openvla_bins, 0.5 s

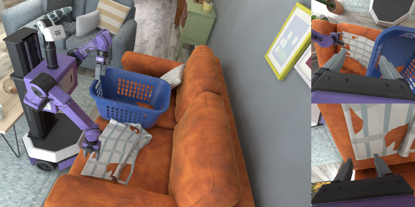R -383 317 1205, -19 82 54, 98 22 2, 60. L -336 -172 1227, -21 90 39, 7 -38 92, 94. Camera 1202, 18 -74 -65

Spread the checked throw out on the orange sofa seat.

116 181 139 138 135 123 162 128 128 128 128 128 128 255
